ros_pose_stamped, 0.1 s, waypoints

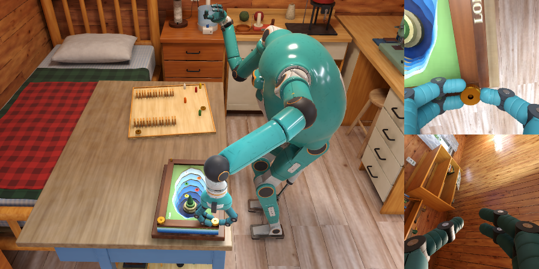R 380 -382 1189, 40 73 56, -88 12 47, 20, tips 0 -20 145, 12 18 147, -12 18 147. L 349 713 903, -1 0 -100, -98 18 1, 16, tips 0 18 130, 12 -15 130, -12 -16 130. Base. Camera 375 1360 1765, 2 -78 -62, -100 -3 0
right_pose: {position: {x: 0.3804, y: -0.3820, z: 1.1887}, orientation: {x: -0.110, y: 0.458, z: 0.654, w: 0.592}}
right_gripper: {position: 0.0205}
right_thumb: {thumb_x: 0.0000, thumb_y: -0.0195, thumb_z: 0.1450}
right_index: {index_x: 0.0115, index_y: 0.0181, index_z: 0.1466}
right_middle: {middle_x: -0.0115, middle_y: 0.0179, middle_z: 0.1466}
left_pose: {position: {x: 0.3492, y: 0.7129, z: 0.9027}, orientation: {x: 0.640, y: -0.769, z: -0.003, w: 0.004}}
left_gripper: {position: 0.0161}
left_thumb: {thumb_x: 0.0000, thumb_y: 0.0177, thumb_z: 0.1296}
left_index: {index_x: 0.0115, index_y: -0.0150, index_z: 0.1300}
left_middle: {middle_x: -0.0115, middle_y: -0.0161, middle_z: 0.1303}
base: {forward: 0.0000, left: 0.0000, turn_left: 0.000}

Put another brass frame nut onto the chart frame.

right_pose: {position: {x: 0.3804, y: -0.3819, z: 1.1894}, orientation: {x: -0.110, y: 0.458, z: 0.654, w: 0.592}}
right_gripper: {position: 0.0207}
right_index: {index_x: 0.0115, index_y: 0.0182, index_z: 0.1465}
right_middle: {middle_x: -0.0115, middle_y: 0.0184, middle_z: 0.1465}
left_pose: {position: {x: 0.3493, y: 0.7125, z: 0.9017}, orientation: {x: 0.275, y: -0.961, z: -0.001, w: 0.005}}
left_gripper: {position: 0.0013}
left_thumb: {thumb_x: 0.0000, thumb_y: 0.0132, thumb_z: 0.1281}
left_index: {index_x: 0.0115, index_y: -0.0120, index_z: 0.1288}
left_middle: {middle_x: -0.0115, middle_y: -0.0138, middle_z: 0.1294}
base: {forward: -0.0001, left: 0.0002, turn_left: 0.001}
